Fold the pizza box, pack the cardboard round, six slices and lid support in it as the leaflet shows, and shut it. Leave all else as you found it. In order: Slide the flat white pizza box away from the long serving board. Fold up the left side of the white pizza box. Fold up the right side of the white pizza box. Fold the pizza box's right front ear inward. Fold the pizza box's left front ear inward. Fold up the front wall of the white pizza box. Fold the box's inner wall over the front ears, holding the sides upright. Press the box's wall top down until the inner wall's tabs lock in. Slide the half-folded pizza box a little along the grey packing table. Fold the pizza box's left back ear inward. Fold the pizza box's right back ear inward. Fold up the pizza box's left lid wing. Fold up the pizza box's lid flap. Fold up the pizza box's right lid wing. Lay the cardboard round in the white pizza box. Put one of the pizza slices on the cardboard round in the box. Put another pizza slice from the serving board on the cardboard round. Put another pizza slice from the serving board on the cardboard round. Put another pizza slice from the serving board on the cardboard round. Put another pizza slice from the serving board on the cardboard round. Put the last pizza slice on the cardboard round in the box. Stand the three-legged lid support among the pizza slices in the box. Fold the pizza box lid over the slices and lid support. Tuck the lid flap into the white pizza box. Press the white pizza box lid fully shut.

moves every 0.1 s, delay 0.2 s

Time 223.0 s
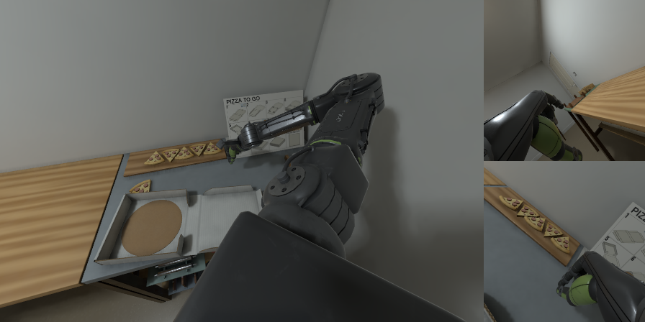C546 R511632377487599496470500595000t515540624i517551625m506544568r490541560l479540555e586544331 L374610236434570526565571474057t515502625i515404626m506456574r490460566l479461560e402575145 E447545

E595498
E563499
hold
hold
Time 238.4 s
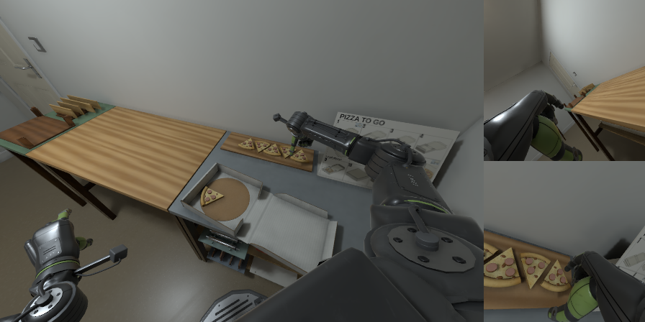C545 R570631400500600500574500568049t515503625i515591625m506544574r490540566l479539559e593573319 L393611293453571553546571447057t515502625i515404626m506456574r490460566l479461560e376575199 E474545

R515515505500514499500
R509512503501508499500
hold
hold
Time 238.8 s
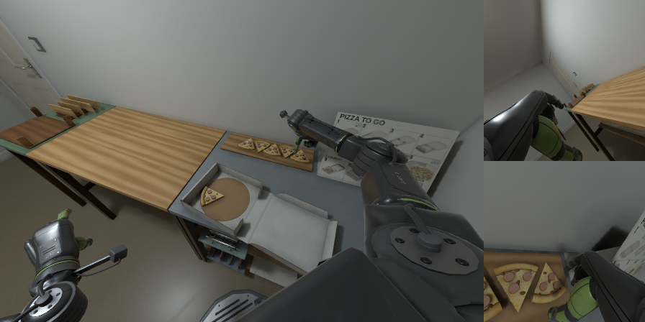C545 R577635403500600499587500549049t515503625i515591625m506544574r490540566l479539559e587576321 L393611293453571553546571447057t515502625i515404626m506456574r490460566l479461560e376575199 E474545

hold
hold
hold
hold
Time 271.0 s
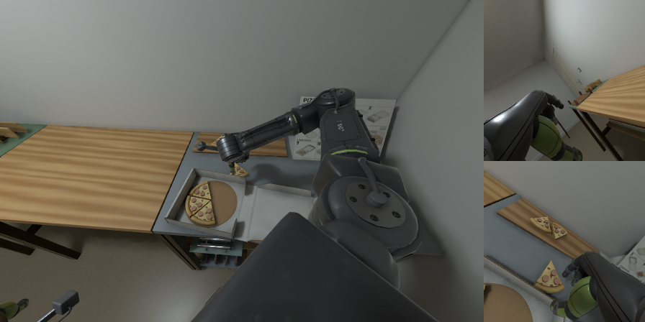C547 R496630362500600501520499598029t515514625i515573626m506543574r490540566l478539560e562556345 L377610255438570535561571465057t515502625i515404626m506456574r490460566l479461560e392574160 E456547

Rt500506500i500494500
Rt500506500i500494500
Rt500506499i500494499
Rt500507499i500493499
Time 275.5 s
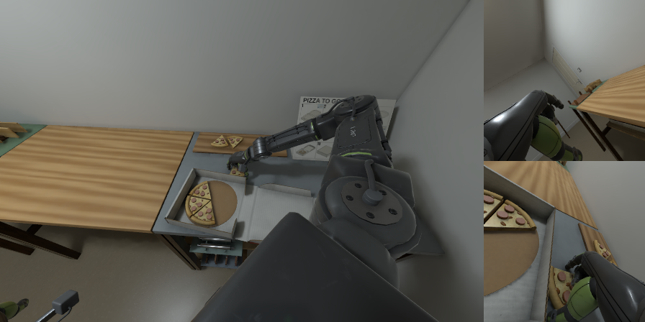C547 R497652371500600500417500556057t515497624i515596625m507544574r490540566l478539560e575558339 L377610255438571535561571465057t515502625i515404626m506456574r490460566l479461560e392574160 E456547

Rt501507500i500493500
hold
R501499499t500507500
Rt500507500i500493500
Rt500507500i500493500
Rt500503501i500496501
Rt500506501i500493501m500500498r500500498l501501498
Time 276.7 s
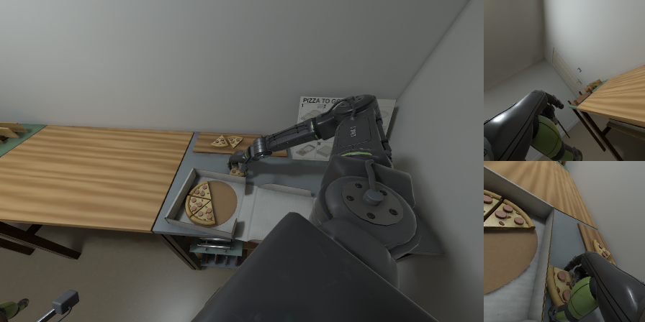C547 R498652373500600500417500556046t515505625i515589625m507544571r490540563l479539557e575557340 L377610255438571535561571465057t515502625i515404626m506456574r490460566l479461560e392574161 E456547

R502499509e498500501
R502499505e498500501
Re498501501
hold
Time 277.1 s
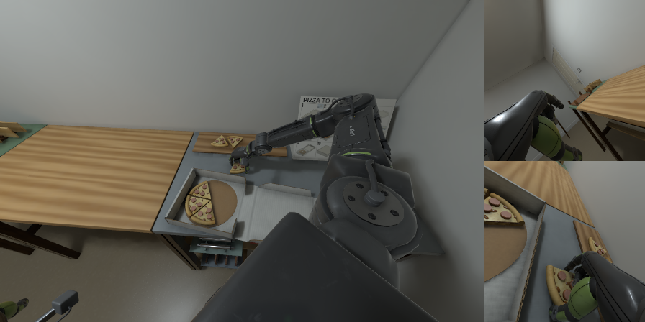C547 R499652378500600500417500556045t515506624i515589625m507544568r490541561l478540555e574557340 L377609255438571535561571465057t515502625i515404626m506456574r490460566l479461560e392574160 E456547

hold
Rt500503500i500497500
R500497499t500501500i500499500
R500493499t500498500i500502500
R500486498500501500500t500496500i500504500
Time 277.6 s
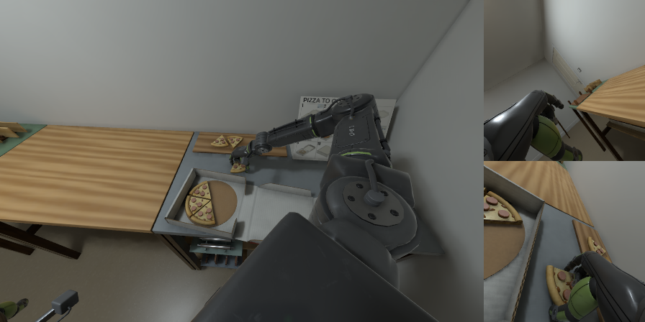C547 R500651379500600500417500556045t515506624i515589625m507544568r490541561l478540555e574557340 L377609255438571535561571465057t515502625i515404626m506456574r490460566l479461560e392574160 E456547

R500478499500504500500t500492500i500507500m500500501r500500501l500500501
R499474499500508500500i500505500m500500504r500500502l500499502
R499481498500513500500m500500505r500499503l501499503
R500490498500516500500m500500505r500499503l501499503
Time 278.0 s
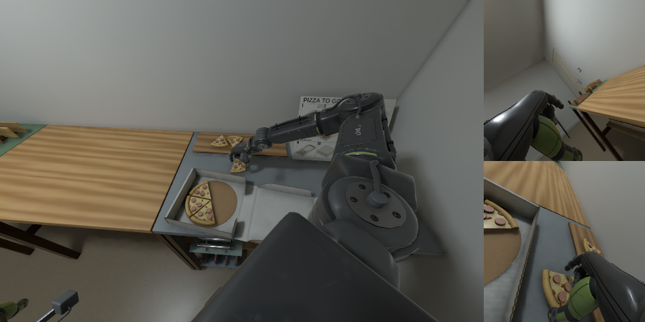C547 R499643378500600500421500561055t515499624i515595625m507543569r490541562l478540556e578555338 L377609255438570535561571465057t515502625i515404626m506456574r490460566l479461560e392574160 E456547

R500494499500518500500r500500502
R500495500500518500500r500500502l500500502
R500496499500518500500
R500497499500518500500r500500501
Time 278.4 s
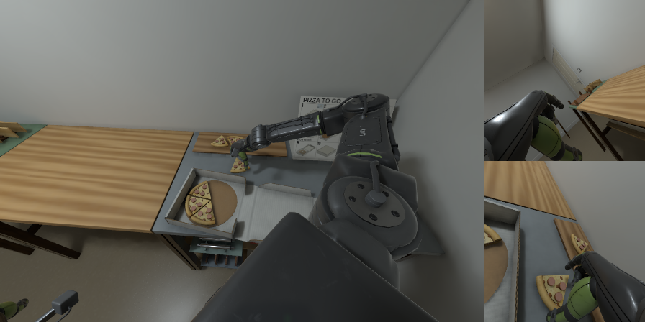C547 R499640378500600500443501582056t515498624i515596625m507543574r490540565l479539559e578556337 L377610255438571535561571465057t515502625i515404626m506456574r490460566l479461560e392574160 E456547

R500497499501518500500
R500498499500518500500
R500497499500518500500
R500498499500518500500
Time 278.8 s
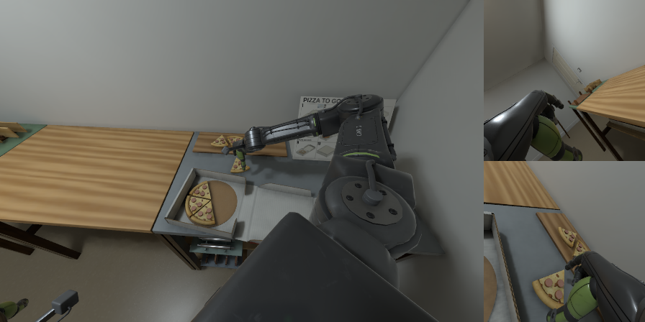C547 R499639378500600500464500593056t515498624i515596625m507543574r490540566l479539559e576557339 L377609255438571535561571465057t515502625i515404626m506456574r490460566l479461560e392574160 E456547

R500498499500518500500e486498507
R499498499500518499500
R499497499500518499500
R500498499500518500500
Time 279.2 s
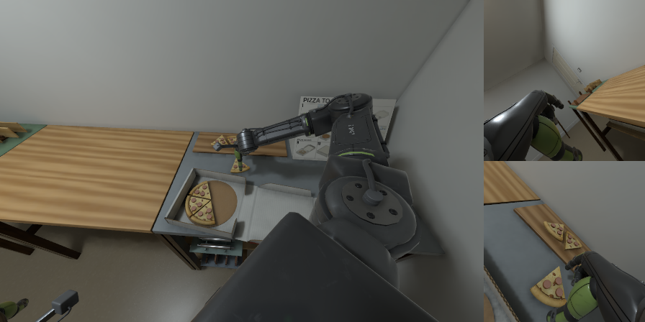C547 R499639378500600500492500600056t515498624i515596625m507543574r490540566l479539559e570557342 L377610255438570535561571465057t515502625i515404626m506456574r490460566l479461560e392574160 E456547

R501498499500517500500
R501498499500517500500
R500498499500518500500
R500499499500518499500
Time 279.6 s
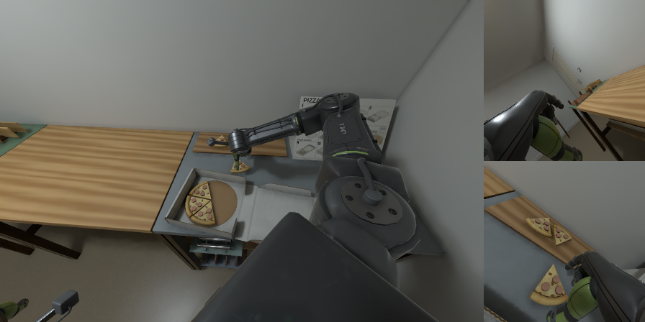C547 R499639378499600500519500598056t515498624i515596625m507543574r490540566l479539559e564558344 L377610255438571535561571465057t515502625i515404626m506456574r490460566l479461560e392574160 E456547

R500498499500518499500
R500497498500517500500
R500498498500510500500
hold
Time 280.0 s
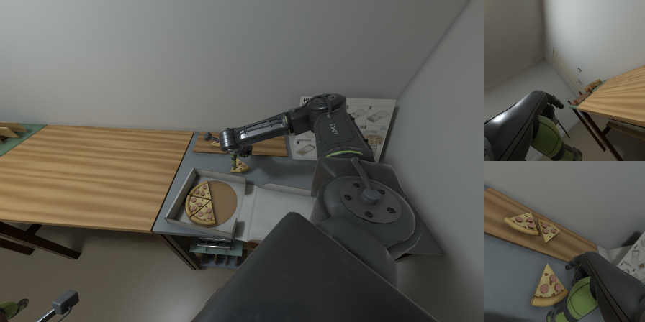C547 R499638378500600500545500589056t515498624i515596625m507543574r490540566l479539559e558560345 L377610255438571535561571465057t515502625i515404626m506456574r490460566l479461560e392574160 E456547

hold
R500513501
R499526501
R500525500e490508501
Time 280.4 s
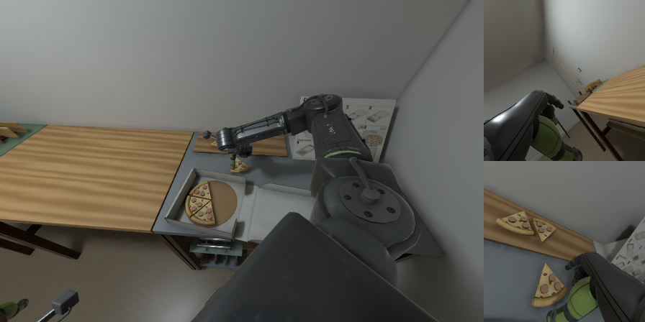C547 R499641378500600500547500588056t515498624i515596625m507543574r490540566l479539559e556561346 L377610255438570535561571465057t515502625i515404626m506456574r490460566l479461560e392574160 E456547

R501518500
R501513499
R501511498
R501506499
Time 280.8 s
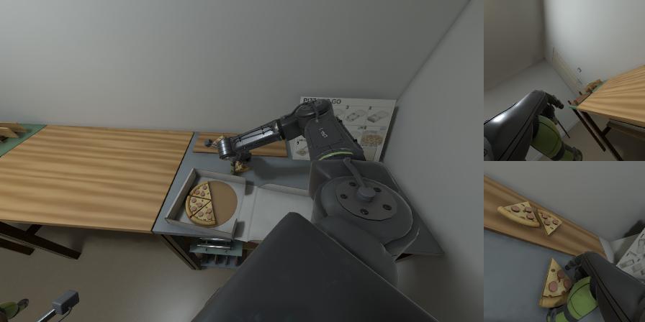C547 R499650378500600500547500588056t515498624i515596625m507543574r490540566l479539559e553565346 L377610255438571535561571465057t515502625i515404626m506456574r490460566l479461560e392574160 E456547

hold
hold
Rt500505500i500495500
hold
Ri500495500
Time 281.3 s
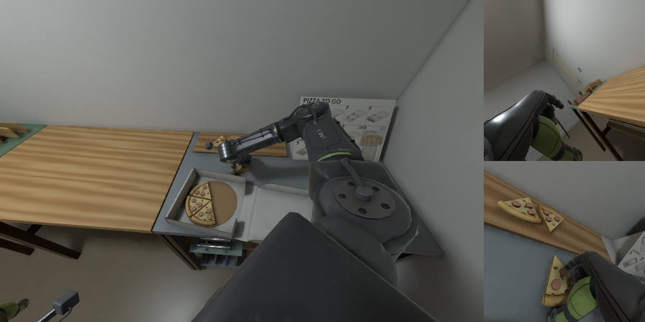C547 R499652378500600500547500588056t515499624i515595625m507543574r490540566l479539559e553566346 L377610255438571535561571465057t515502625i515404626m506456574r490460566l479461560e392574160 E456547

R500500499t500504500i500495500
Rt500505500i500494500
Ri500499500
Rt500503500i500496500
R501501499t500505501i501494501m500500497r500501498l500501498
R501502500i501493501r500500497l501500497
R501499499m500500497
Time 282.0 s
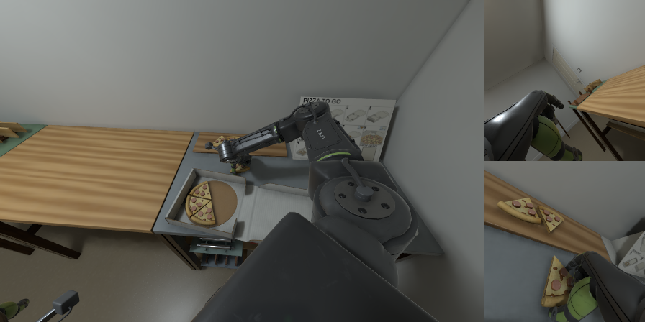C547 R499652379500600500547500588049t515504624i514591625m507543573r490540565l479539559e553566346 L377610255438571535561571465057t515502625i515404626m506456574r490460566l479461560e392574160 E456547

R501496499t501506500m500500497r500500497l500500498
R501489500
R500481500
R500469499m500500498r500501498l500501498
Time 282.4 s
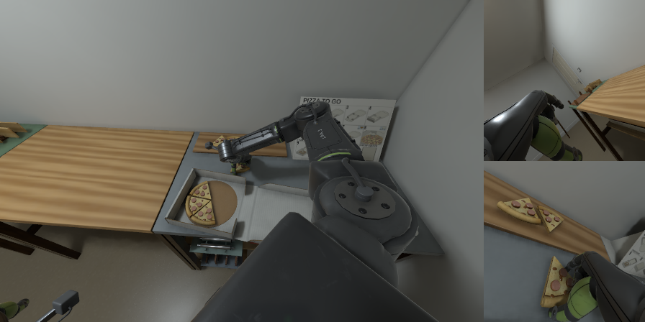C547 R499649378500600500547500588047t515504625i515589626m507544569r490540561l478540556e554565345 L377610255438571535561571465057t515502625i515404626m506456574r490460566l479461560e392574160 E456547

R500460498
R498459487500496500500e512483499
R496466474500491500500e512486498
R493479462500486500500e510492498
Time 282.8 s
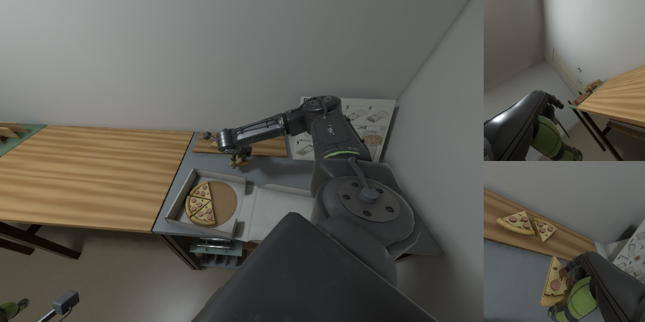C547 R498633375500600500543500590047t516505625i515589626m507544567r490541560l478540554e558559345 L377610255438570535561571465057t515502625i515404626m506456574r490460566l479461560e392574160 E456547

R491492453500483500500e503498499
R490499449500483499500e499502501
R488499448500482500500e493502502
R488499447499482500500
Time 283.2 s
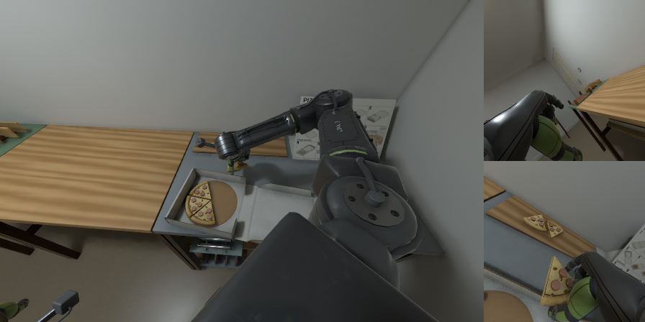C547 R495630357500600500522500597046t516505625i515589626m507544567r490541560l478540554e561557345 L377609255438571535561571465057t515502625i515404626m506456574r490460566l479461560e392574160 E456547

R489498447499482500500
R490499447500482500500
R491501450500483500500
R494513462499487500500e477512502
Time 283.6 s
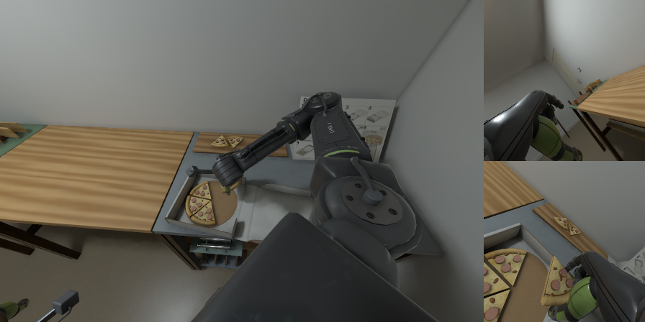C547 R490630334500600500494500600046t516505625i515588626m507544567r490541560l478540554e554560346 L377610255438571535561571465057t515502625i515404626m506456574r490460566l479461560e392574160 E456547

R496526476499492500500e480516500
R499533489e488518499
R501532498e494516498
R501524500
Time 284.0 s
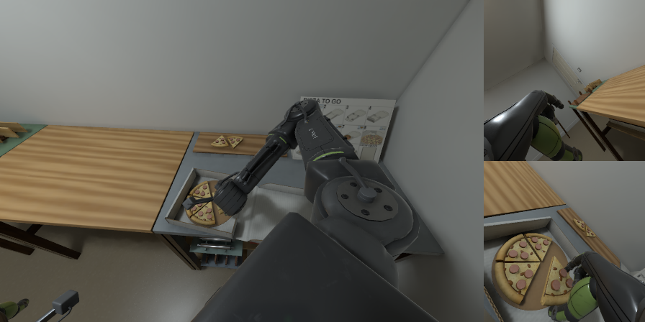C547 R488641322501600500481500598045t516505625i515588626m507544567r490541560l478540554e546567347 L377610255438571535561571465057t515502625i515404626m506456574r490460566l479461560e392574161 E456547

R501515500
R501510500
R500508500
R497504498500503500500
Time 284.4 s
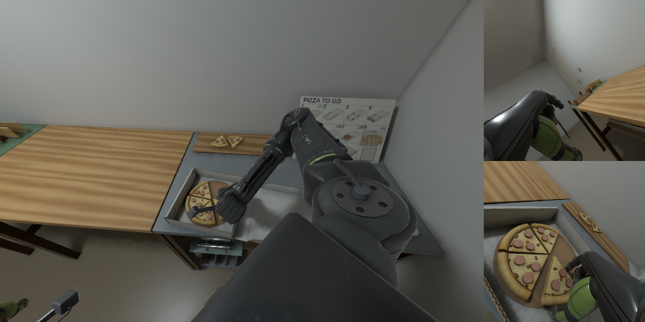C547 R488648323500600500481501598045t516505625i515588626m507544567r490541560l478540554e544571346 L377609255438571535561571465057t515502625i515404626m506456574r490460566l479461560e392574160 E456547

R495500495500506500500
R494499495500507500500
R495500496500506500500t499504500
R498501497
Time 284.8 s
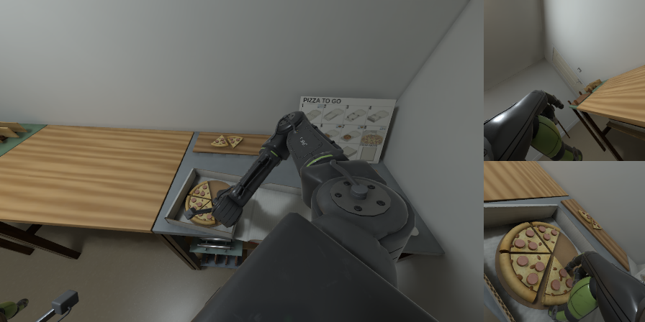C547 R486649321500600499488501599045t516506625i515588626m507544567r490541560l478540554e540574345 L377610255438571535561571465057t515502625i515404626m506456574r490460566l479461560e392574160 E456547

R500501499
R501500500t501504500
hold
hold
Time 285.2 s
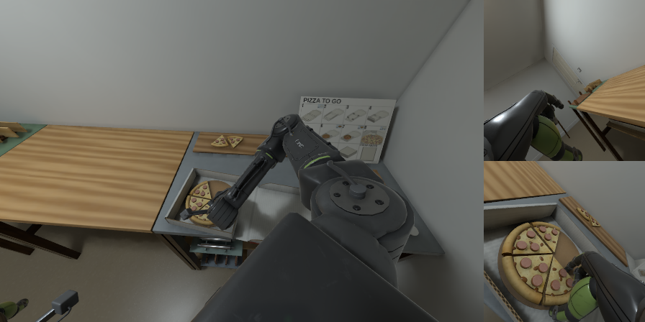C547 R485650321500600499491501600045t515506624i515588626m507544567r490541560l478540554e538575345 L377610255438571535561571465057t515502625i515404626m506456574r490460566l479461560e392574160 E456547

R501499500t500502500i500498500
R501499501t499500500i500499500
Rt499498500i500502500
hold
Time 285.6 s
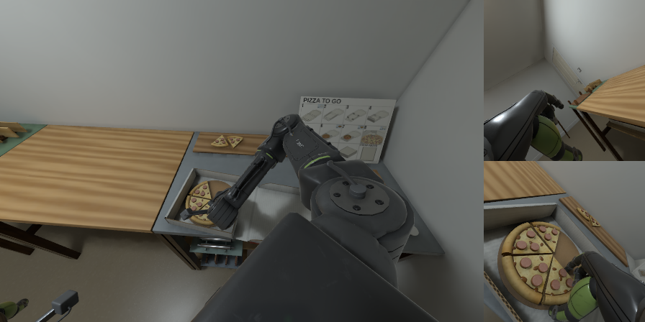C547 R485650321501600499491501600045t515506624i515588626m507544567r490541560l478540554e539575345 L377610255438571535561571465057t515502625i515404626m506456574r490460566l479461560e392574160 E456547

hold
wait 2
R500498500
R501494500
R502489499
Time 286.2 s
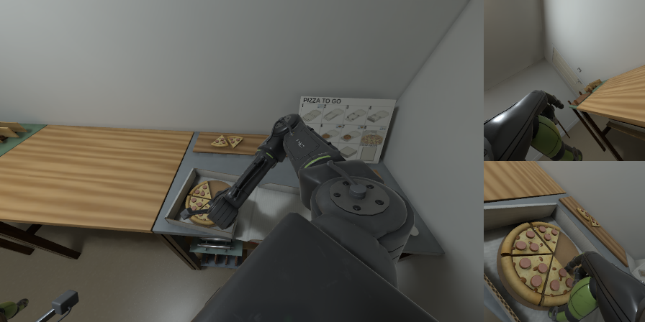C547 R485650321501600499491501600048t514504624i515590626m507544567r490541560l478540554e539575345 L377610255438571535561571465057t515502625i515404626m506456574r490460566l479461560e392574160 E456547

R502480499e501488503
R502469499t500499500m500500503r500500502l500500502e501483503
R501462499i500501500m500500505r500500503l500499504e503481504
R500460498m500500505r500500503e502481504
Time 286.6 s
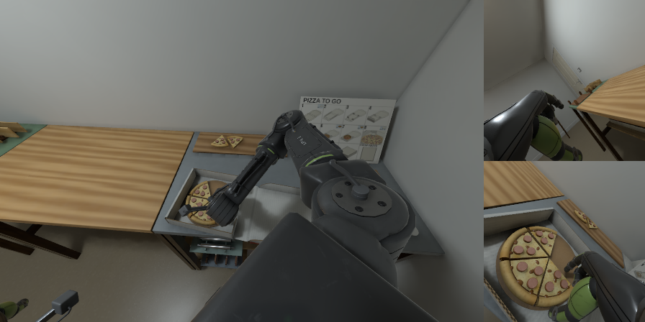C547 R485641321500600500491500600048t514504624i515590626m507544568r490541560l478540554e540570346 L377610255438571535561571465057t515502625i515404626m506456574r490460566l479461560e392574160 E456547

R501469499m500500504l501499503e501485502
R501485499r500500502
Rr500500502
Rl500500501
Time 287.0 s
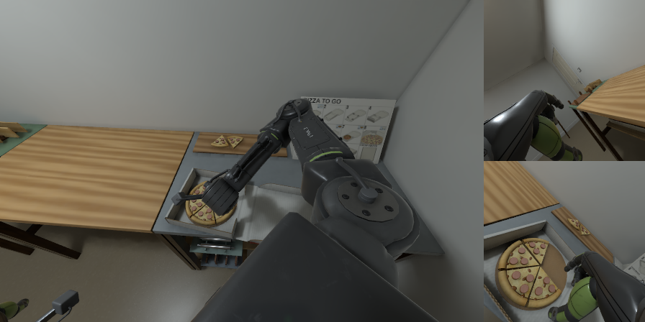C547 R485629321500600499491501600049t514503624i515591626m507543574r490541564l479539559e541564347 L377610255438570535561571465057t515502625i515404626m506456574r490460566l479461560e392574161 E456547

R501500500r500500502
Rr500499501
Rr500499501
R501500500
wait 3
B503503500
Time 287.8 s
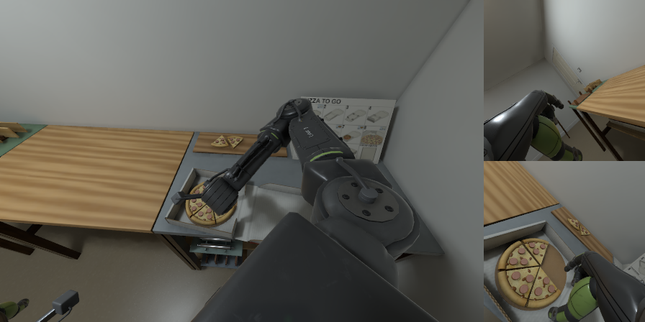C547 R485629321501600499491501600049t514503624i515591626m507543574r490540566l479539560e541564347 L377610255438571535561571465057t515502625i515404626m506456574r490460566l479461560e392574161 E456547

B511510500
B522520501
B532528501
B539534501
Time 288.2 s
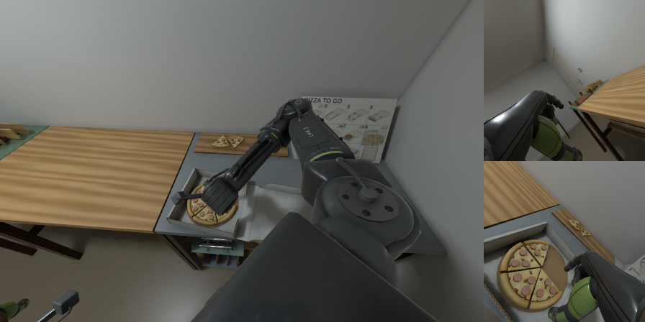C547 R484629321500600499491501600049t514503624i515591626m507543574r490540566l479539560e537564347 L376609255438570535560571465057t515502625i515404626m506456574r490460566l479461560e389574161 E456547

B542537501
B540536501
B534530501
B526523500
